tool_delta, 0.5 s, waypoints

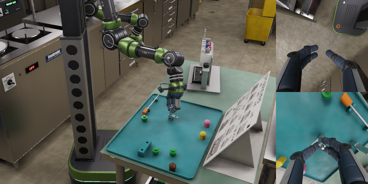R 160 804 1193, -7 99 7, -29 -9 95, 0, tips 0 -11 145, 12 9 147, -12 4 144. L 4 862 1946, 19 98 1, -98 19 -2, 20, tips 0 19 145, 12 -18 147, -12 -18 147. Base. Camera 1772, 0 51 86, 100 0 0

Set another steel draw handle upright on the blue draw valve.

R503502471t500515493i500483491m500491496 L500500500500500500501t500500500i500500500m500500500 B500500500
